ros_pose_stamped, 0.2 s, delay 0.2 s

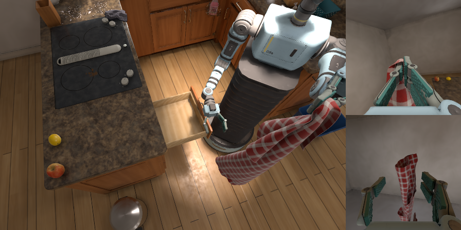R 485 -122 1028, 83 56 0, -56 83 0, 85. L 615 30 1629, 84 -54 9, -52 -83 -20, 2. Camera 923 -159 1970, -39 -20 -90, -45 89 0
right_pose: {position: {x: 0.4854, y: -0.1219, z: 1.0278}, orientation: {x: -0.209, y: 0.676, z: 0.208, w: 0.676}}
right_gripper: {position: 0.0854}
left_pose: {position: {x: 0.6153, y: 0.0301, z: 1.6287}, orientation: {x: 0.625, y: -0.257, z: 0.725, w: 0.135}}
left_gripper: {position: 0.0018}

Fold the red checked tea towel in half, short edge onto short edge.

right_pose: {position: {x: 0.4853, y: -0.1219, z: 1.0279}, orientation: {x: -0.209, y: 0.676, z: 0.208, w: 0.676}}
left_pose: {position: {x: 0.6152, y: 0.0301, z: 1.6289}, orientation: {x: 0.625, y: -0.257, z: 0.725, w: 0.135}}
left_gripper: {position: 0.0000}
